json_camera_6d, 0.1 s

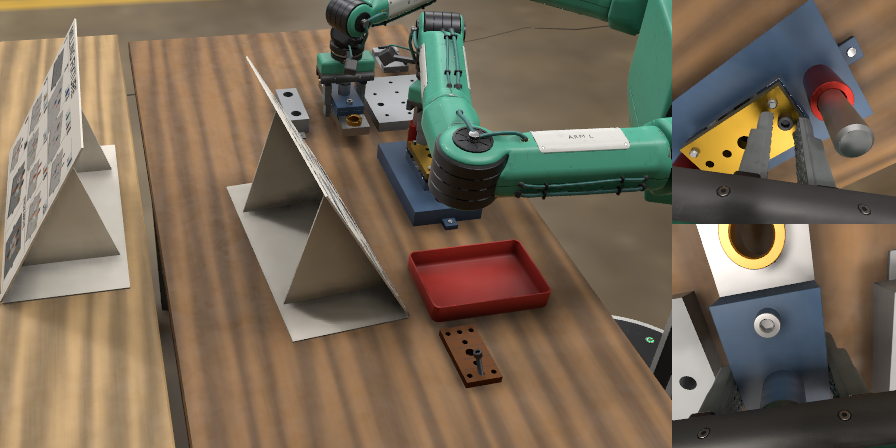R 14 -240 1848, -6 79 60, -97 10 -23, 56. L 168 -168 1665, -6 79 61, 50 -51 70, 19. Camera 958, 5 -79 -61
{"right": {"position": [0.014, -0.240, 1.848], "rotation": [0.243, 0.598, -0.763, -0.968, 0.104, -0.227], "gripper": 0.056}, "left": {"position": [0.168, -0.168, 1.665], "rotation": [-0.866, -0.344, 0.363, 0.497, -0.509, 0.702], "gripper": 0.019}}

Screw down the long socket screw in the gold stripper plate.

{"right": {"position": [0.015, -0.246, 1.843], "rotation": [0.243, 0.598, -0.763, -0.968, 0.104, -0.227], "gripper": 0.046}, "left": {"position": [0.169, -0.168, 1.665], "rotation": [-0.998, -0.061, -0.016, 0.024, -0.609, 0.793], "gripper": 0.027}}
